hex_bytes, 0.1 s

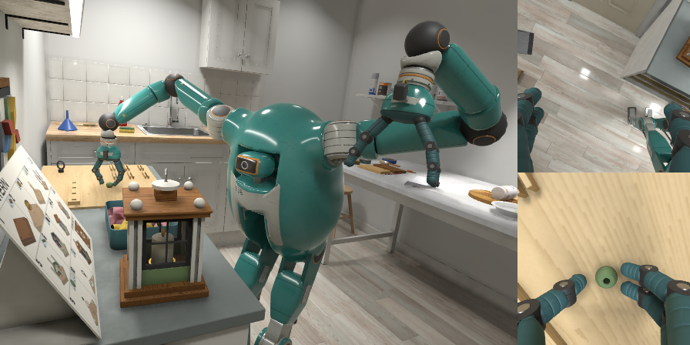R -561 416 1351, 0 100 0, 100 0 8, 36, tips 0 -27 146, 12 26 147, -12 26 147. L 247 113 610, -19 95 -23, -78 0 63, 126, tips 0 75 145, 12 -74 147, -12 -74 147. Base. Camera 451, 2 23 97, 100 -10 0

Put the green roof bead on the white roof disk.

8017FE810800800800B5D800800800800800800800800800800800800800800800000800800800800800800800800800800800800
